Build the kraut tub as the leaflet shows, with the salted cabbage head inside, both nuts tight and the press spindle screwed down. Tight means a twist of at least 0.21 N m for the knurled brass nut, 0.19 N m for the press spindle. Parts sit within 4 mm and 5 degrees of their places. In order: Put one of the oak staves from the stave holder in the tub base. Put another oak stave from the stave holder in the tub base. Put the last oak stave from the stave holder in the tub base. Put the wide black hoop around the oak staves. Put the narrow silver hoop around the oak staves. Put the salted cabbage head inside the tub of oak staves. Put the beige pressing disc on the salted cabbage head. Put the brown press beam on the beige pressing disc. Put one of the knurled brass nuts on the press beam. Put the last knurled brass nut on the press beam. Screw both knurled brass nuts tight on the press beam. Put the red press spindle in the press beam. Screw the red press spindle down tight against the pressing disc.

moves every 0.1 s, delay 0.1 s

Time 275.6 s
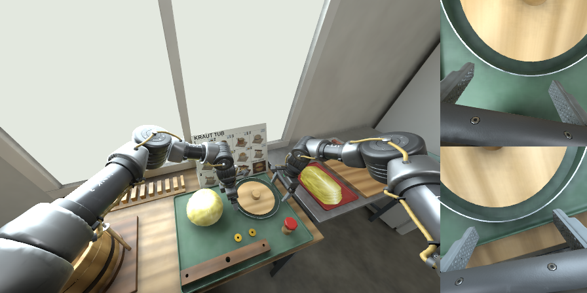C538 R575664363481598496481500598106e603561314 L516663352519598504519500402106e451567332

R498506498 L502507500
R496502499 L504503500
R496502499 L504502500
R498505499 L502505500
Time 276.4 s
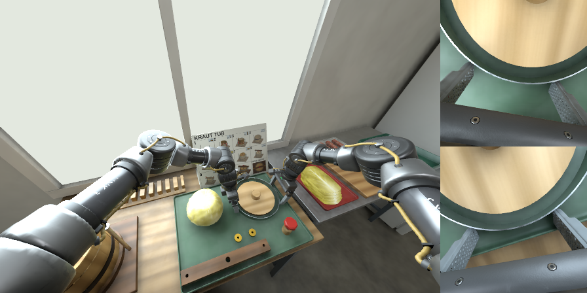C538 R573668362481598496482500598106e602564315 L517668352519598504519500402107e453570331

R487495499 L513495501
R486489499500499503500 L512488501
R486476499 L512475500
R485464499500498504500 L510462499501499496500
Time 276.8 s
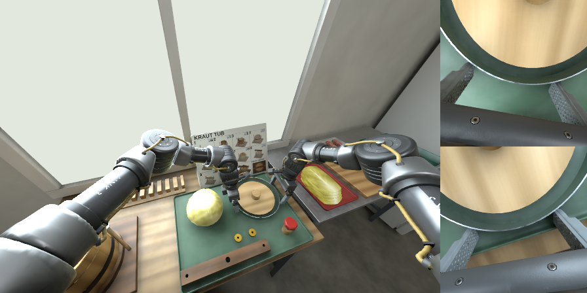C538 R573666362484599497482500598106e602562314 L517667352516599503519500402107e455569331

R479454498499497504500 L505452497501498496500
R471450498499497504500 L497448497501498496500
R461452498499497504500 L487451498501498495500
R453458497499497504500 L479456497501498495500e463468502
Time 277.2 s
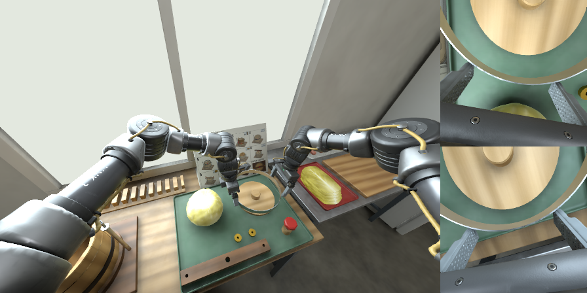C538 R570649363484599497480500598107e603549314 L514649351515599504521501402107e449557333

R446463496499497504500 L472461497e458471500
R442467496499497504500 L468465497500498495500
R441469497499497504500 L467467496501498495500
R440470497499497505500 L466468496501498496500
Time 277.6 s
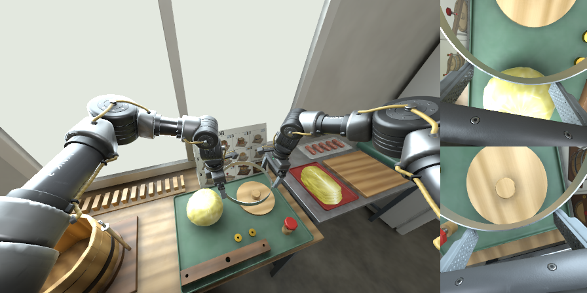C538 R554633362485599497478500597107e595539316 L499634349515599504523501403107e432544333

R441470496499497505500 L467468496500498496500
R441469495 L467467497
R441468495499497504500 L467466497501498495500
R440469495 L466467497501498495500
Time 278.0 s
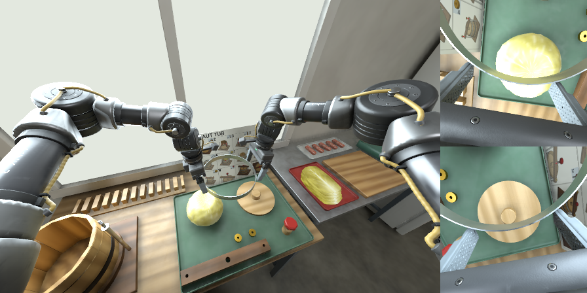C538 R534621362485599496475500597107e582532317 L480621347515599505526501404107e413536328

R439470495499497505500 L466467497501498495500
R441471494 L467468497
R446474495499498505500 L472471498501499496500e466486478
R452477495500498505500 L478476499501499496500e473484479
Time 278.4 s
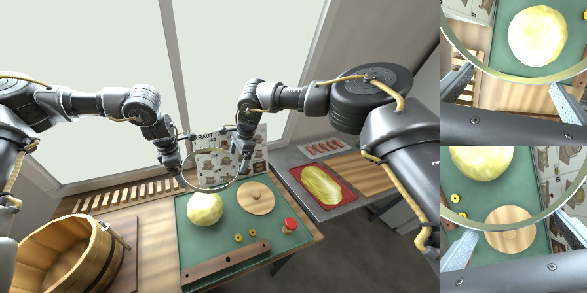C538 R515609361485599495472501596107e565526317 L461609345515599505529501404107e395529320

R462484496 L488482499e481486483
R472490495 L497488500e488491488
R481495496499499504500 L506493502501500495500e495496494
R485498497
